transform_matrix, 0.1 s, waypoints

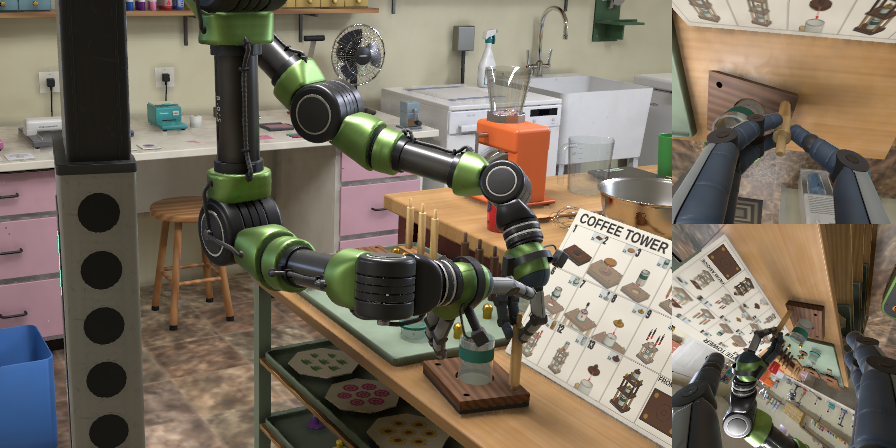R 379 -442 226, 57 54 -62, -81 22 -55, 126, tips 0 -75 146, 12 74 147, -12 74 147. L 524 -285 130, -1 4 -100, 17 -98 -5, 6, tips 0 13 144, 12 -10 146, -12 -9 146. Base. Camera -198 -1606 725, 28 92 -27, 96 -29 2
right matrix: 0.157 -0.807 0.569 0.379 -0.815 0.219 0.536 -0.442 -0.557 -0.548 -0.624 0.226; gripper: 0.126; thumb: 0.000 -0.075 0.146; index: 0.012 0.074 0.147; middle: -0.012 0.074 0.147
left matrix: 0.986 0.169 -0.010 0.524 0.169 -0.985 0.045 -0.285 -0.002 -0.046 -0.999 0.130; gripper: 0.006; thumb: 0.000 0.013 0.144; index: 0.012 -0.010 0.146; middle: -0.012 -0.009 0.146
base: 0.000 0.000 0.000

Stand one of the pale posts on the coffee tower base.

right matrix: 0.161 -0.808 0.566 0.379 -0.815 0.215 0.538 -0.442 -0.557 -0.548 -0.624 0.226
left matrix: 0.986 0.169 -0.010 0.524 0.169 -0.985 0.037 -0.285 -0.003 -0.038 -0.999 0.120; gripper: 0.000; thumb: 0.000 -0.004 0.136; index: 0.012 0.006 0.139; middle: -0.012 0.006 0.139
